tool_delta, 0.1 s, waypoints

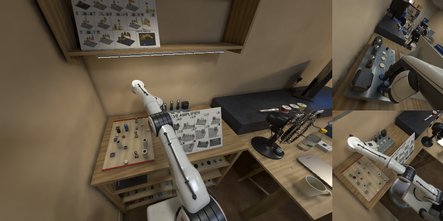R -77 607 773, -2 100 9, 100 3 -4, 17, tips 22 45 177, 34 84 178, 9 82 177, -14 61 79, -32 59 72. Base. Camera 1545, 0 61 79, 100 0 0

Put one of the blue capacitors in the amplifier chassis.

R499500509500499501486t506532489i496479492m499491496r500501500l501499501 B500500500
